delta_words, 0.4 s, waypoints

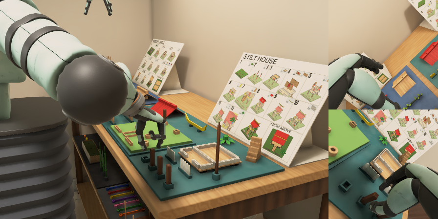R -31 310 735, 0 100 0, 91 0 42, 15, tips 12 20 105, 13 59 106, 5 36 62. L -270 -22 1324, 0 100 0, -91 -1 -41, 81, tips 13 10 103, 18 -89 104, 3 -90 105. Base. Camera 388, 0 28 96, 100 0 0

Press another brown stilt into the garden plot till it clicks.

R down 14 tipaway 0 open 1t500500500i500500500m500500500 L right 0 B500500500
